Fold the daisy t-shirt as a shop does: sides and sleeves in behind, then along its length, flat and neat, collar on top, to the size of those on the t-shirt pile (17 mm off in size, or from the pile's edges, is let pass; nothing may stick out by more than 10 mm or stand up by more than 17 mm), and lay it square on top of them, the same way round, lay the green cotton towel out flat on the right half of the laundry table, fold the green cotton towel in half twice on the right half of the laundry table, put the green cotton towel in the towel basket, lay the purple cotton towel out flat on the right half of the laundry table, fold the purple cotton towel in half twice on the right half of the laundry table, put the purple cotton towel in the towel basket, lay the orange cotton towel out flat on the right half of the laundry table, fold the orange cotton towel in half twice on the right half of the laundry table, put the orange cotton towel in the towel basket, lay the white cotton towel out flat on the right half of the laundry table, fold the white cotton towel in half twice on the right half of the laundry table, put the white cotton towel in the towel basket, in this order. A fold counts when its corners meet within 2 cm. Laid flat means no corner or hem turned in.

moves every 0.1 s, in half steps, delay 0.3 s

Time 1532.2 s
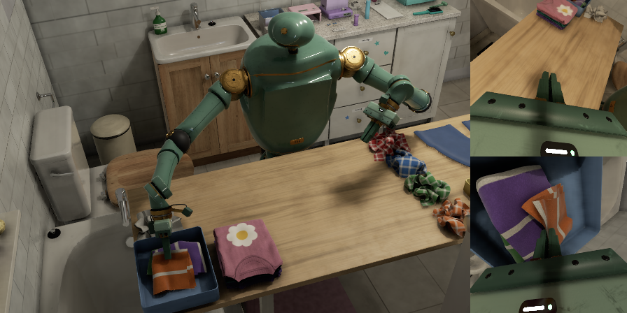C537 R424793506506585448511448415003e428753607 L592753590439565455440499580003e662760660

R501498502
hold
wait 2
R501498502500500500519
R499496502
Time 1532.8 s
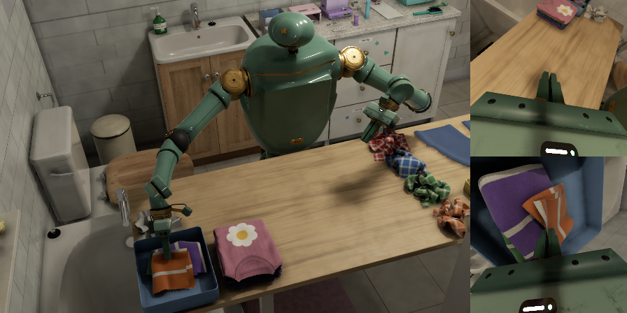C537 R423794507506585448511448415003e428753607 L592753590439565455440499580003e662760660

R499494502
R499492502
R499488511
R497484518
R494482522
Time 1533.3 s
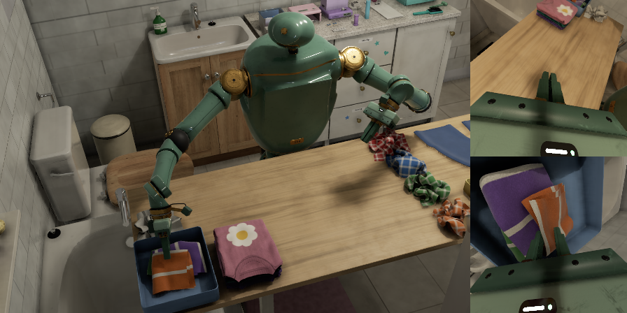C537 R423793507506585448511448415022e427753607 L592753590439565455440499580003e662760660

R494480524
R495468528
R498458530
R499452527
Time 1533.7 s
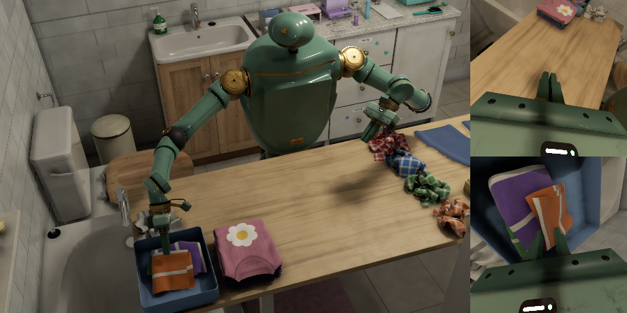C537 R423790510506585448511448415022e424752611 L592753590439565455440499580003e662760660

R500452523
R500468515
R499486504
hold
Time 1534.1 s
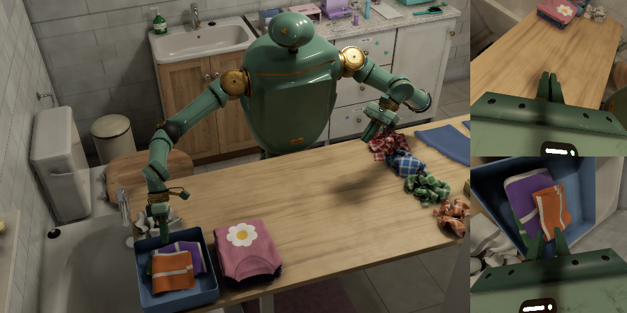C537 R422781516506585448511448415022e417747617 L592753590439565455440499580003e662760660

hold
hold
hold
Re504510499
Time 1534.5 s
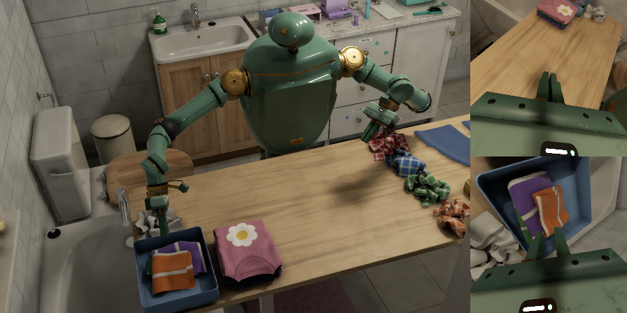C537 R422778517506585448511448415022e417747617 L592753590439565455440499580003e662761660

Re513528494
Re522540490
Re526542489
Re531542485
Re537544483
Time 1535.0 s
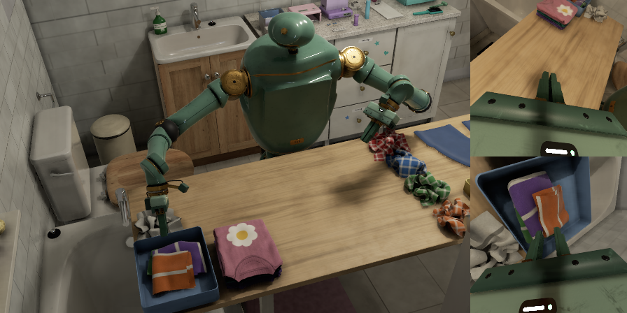C537 R422778517506585448511448415022e418749616 L592753590439565455440499580003e662761660

Re540540480
Re533530485
hold
hold
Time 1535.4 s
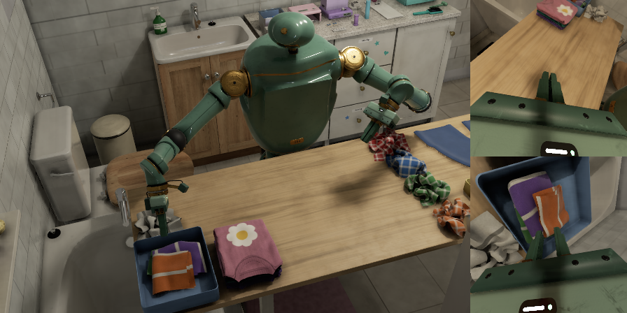C537 R422778517507585448511448415022e425758613 L592753590439565455440499580003e662760660

hold
R502494516498504501510
R505492534498508501500
R506488552500514500500
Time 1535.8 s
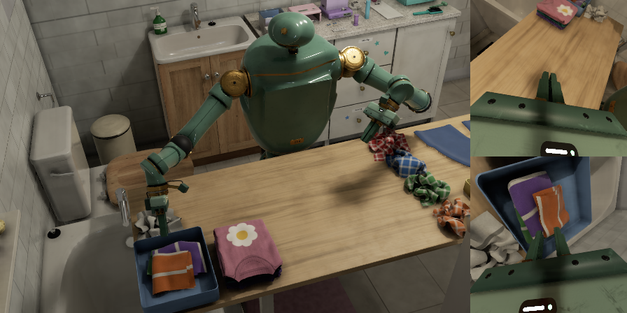C537 R422778517506585448511448415022e429762611 L592753590439565455440499580003e662760660

R508488564500518500500e473518551
R512492571499520498500e472520558
R510496572499520498500e474516557
R508496573500520500500e476514556
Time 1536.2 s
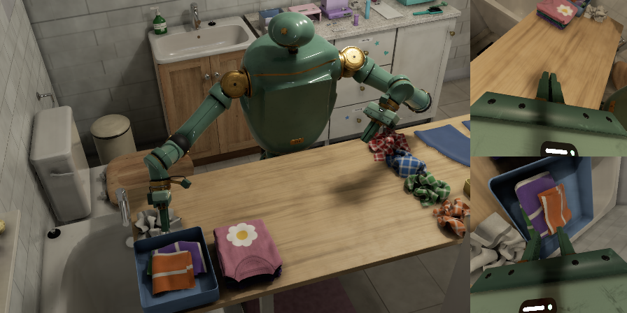C537 R423777524503585447506447415032e425764617 L592753590439565455440499580003e662760660

R506498575500522500500e480514555
R503504576500522500500e487520558
R499510577498524501500e494524560
R498516573498524501500e500528558
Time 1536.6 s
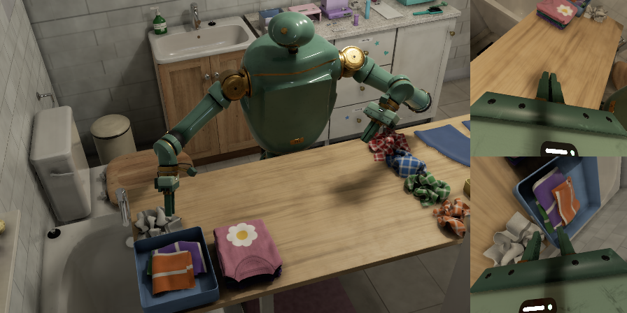C537 R425776539495584446493446416032e420768629 L592753590439565455440499580003e662760660

R497522571498524501500e506532559
R495526570498524501500e512534559
R494530568498526501500e516534558
R495532555498524501500e520532550
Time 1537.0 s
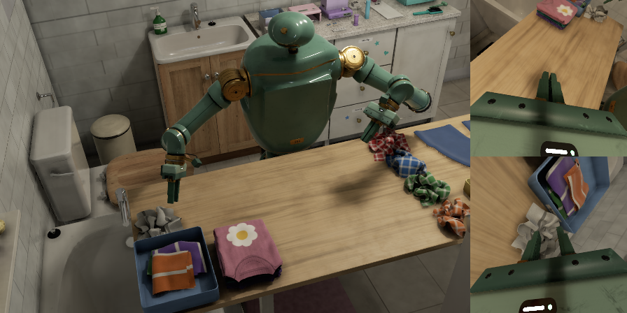C537 R425777555485583446479444420032e419774642 L592753590439565455440499580003e662760660

R495532541499520502500
R492532531499516502500
R493534527498512501500
R493538521498512501500
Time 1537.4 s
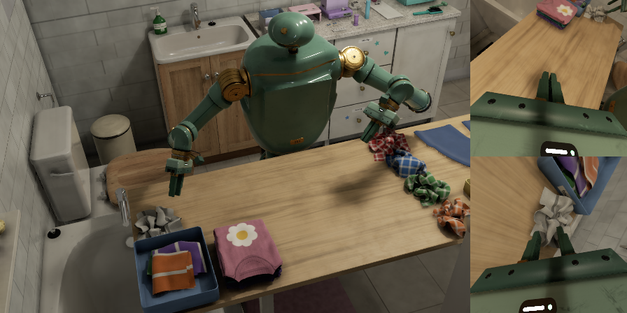C537 R424783568475581447466441426032e423782654 L592753590439565455440499580003e662760660

R494538514499510502500
R493530506499508502500
R494520502498506501500
R496510501
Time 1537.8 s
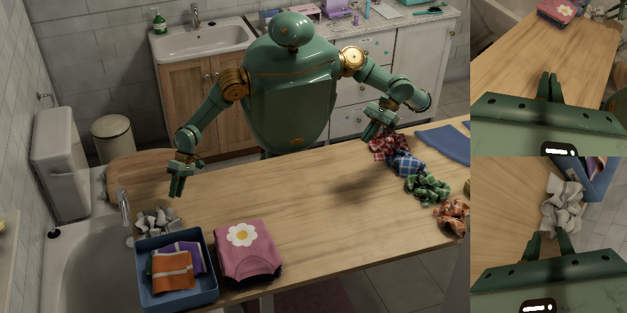C537 R423791574469580449459440431032e428787662 L592753590439565455440499580003e662760660

hold
hold
R501502498500508500503e509508487
R501506496502516499500
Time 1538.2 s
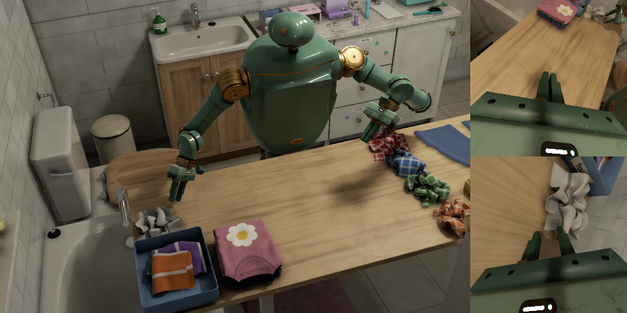C537 R422796575466579449457439434032e430789664 L592753590439565455440499580003e662760660

R502508493501522498495
R502510491501528498500
R504512491503530497500
R504512493503530497505
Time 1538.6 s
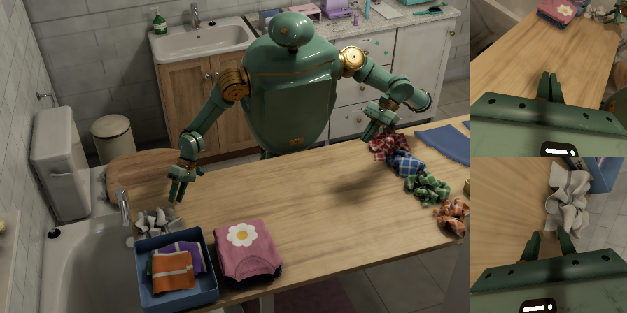C537 R422796574463580452453439436035e432790662 L592753590439565455440499580003e662760660

R503510495503528497500
R503510495503526497500
R501510496503516497500
R495510495
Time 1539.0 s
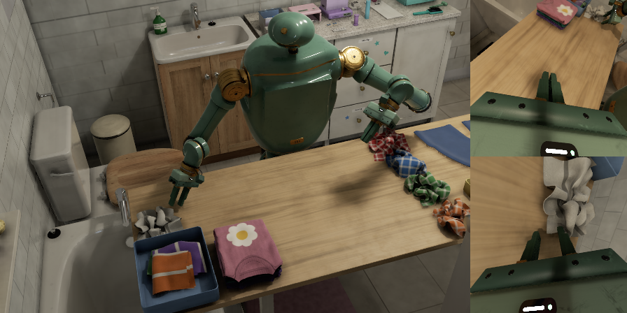C537 R422799572456581462439442447030e437793654 L592753590439565455440499580003e662760660

R493512496501500498500
R490510494501500498500
R493506496501500498500
R495502497
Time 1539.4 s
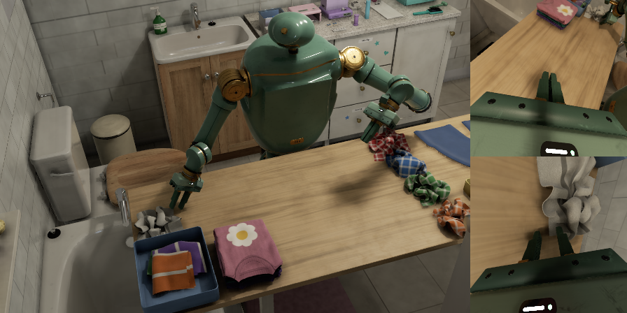C537 R422801571453583469432444453030e441795649 L592753590439565455440499580003e662760660

hold
hold
hold
R497502503501500498500
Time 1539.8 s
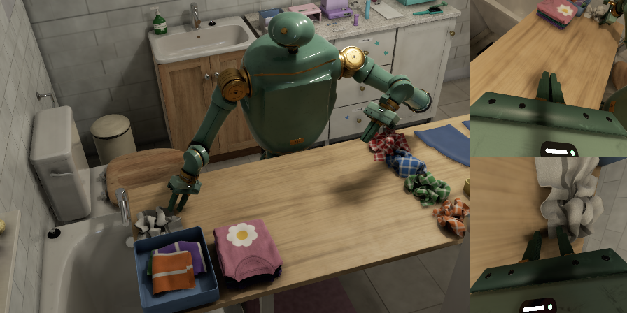C537 R421803570455584470431445453030e440795648 L592753590439565455440499580003e662760660

R493504504503500495500
R491504505503500495500
R490502501503500495500
R491500498
R491498496
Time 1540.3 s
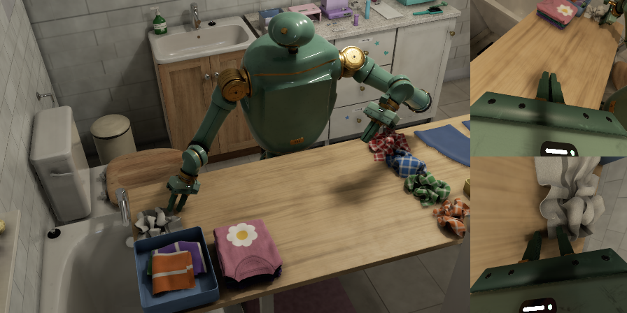C537 R420804570456585470430447452030e440795649 L592753590439565455440499580003e662760660

R493500496
R495500495
R493498496
R490498494
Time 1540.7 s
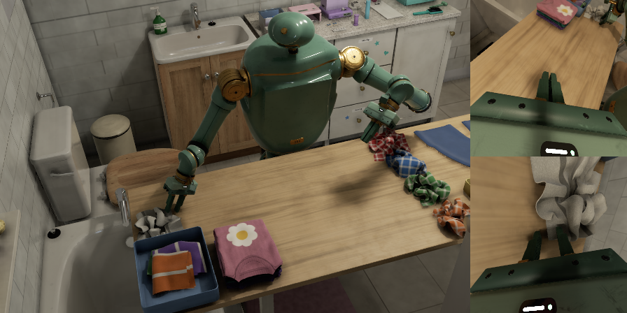C537 R418804570458586472429449452030e439794648 L592753590439565455440499580003e662760660

R492498494495500505500
R493498496493500510500
R496496499491500513500
R498496499491500513500
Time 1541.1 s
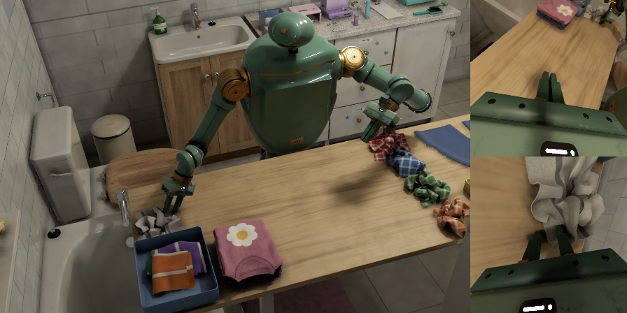C537 R416804569458586472429449452030e438793647 L592753590439565455440499580003e662760660

R498496499494498510500
hold
R501500502
hold
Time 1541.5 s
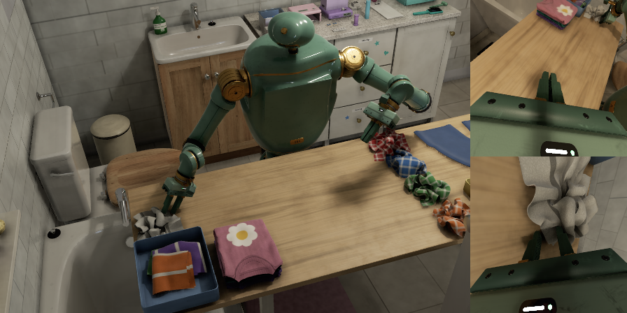C537 R415803568451581467433441455030e436792651 L592753590439565455440499580003e662760660

hold
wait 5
R504498501498500501506
R509496504496500501500
R510496507498498501500
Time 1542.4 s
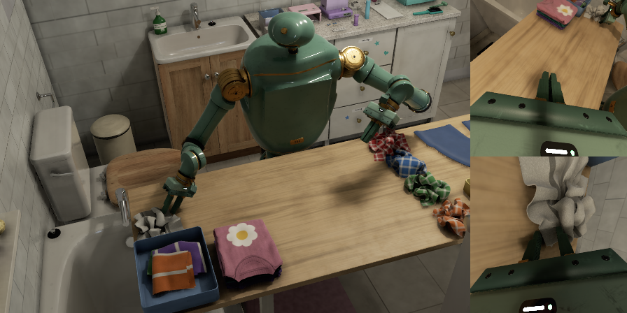C537 R415803568450579466435439455030e435792652 L592753590439565455440499580003e662760660

R508494506499494502500
R502494506499484502500
R498496509500476500500
R496496509499474498500
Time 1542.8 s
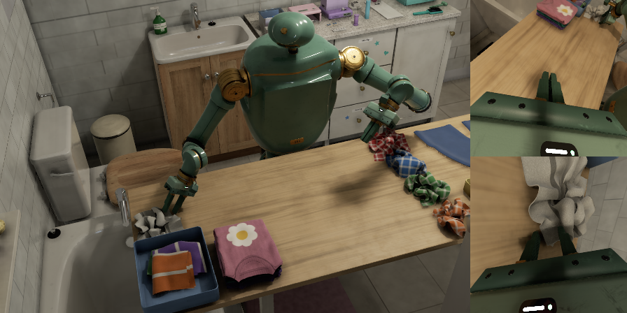C537 R417803569449579464435438455036e435792653 L592753590439565455440499580003e662760660

R498496509499474498500
R498496509500472500500
R498498509500472500500
R498498507502472499500
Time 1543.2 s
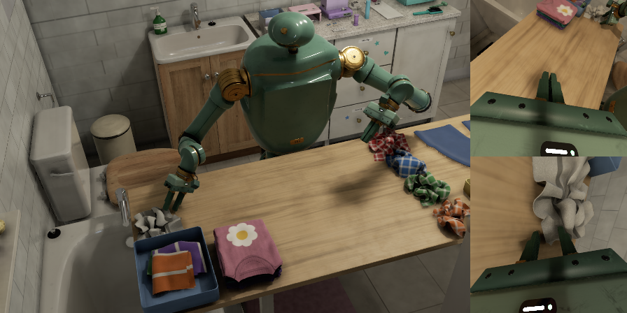C537 R417802570455578457443438447036e431789659 L592753590439565455440499580003e662760660

R497498505502476499500
R498500501501484498500
R498504501503494497500
R498506499503500497500
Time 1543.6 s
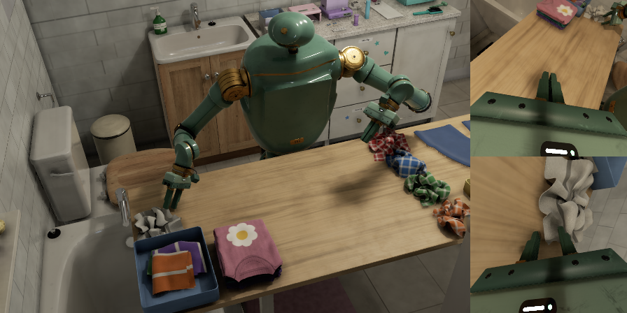C537 R416801572465579449455438436036e426785667 L592753590439565455440499580003e662760660

R498506499503500497500
hold
hold
hold
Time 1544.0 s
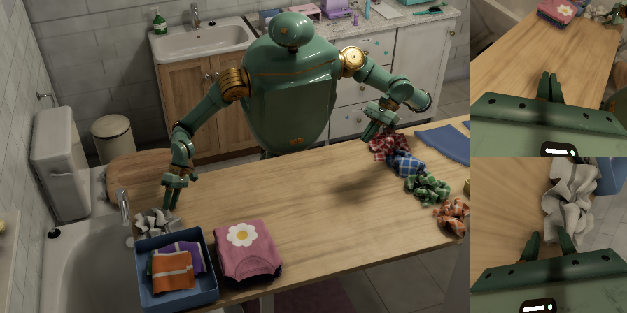C537 R416802572470580448459440431036e425783668 L592753590439565455440499580003e662760660

R496500501502500499505
R492500500504500499500
R491500498504500501497
R493500498
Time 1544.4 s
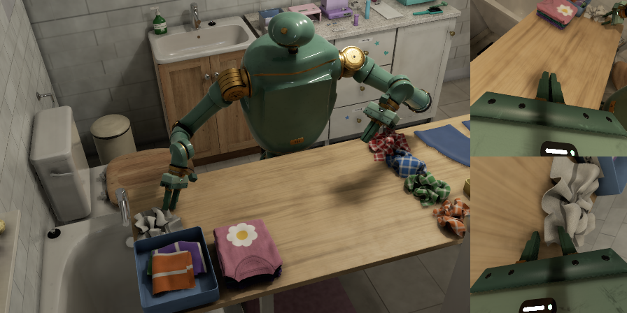C537 R416803572470581449458441431037e424783668 L592753590439565455440499580003e662760660

R493500496
R493500496498500501500
R495500495
R495498495498500501500
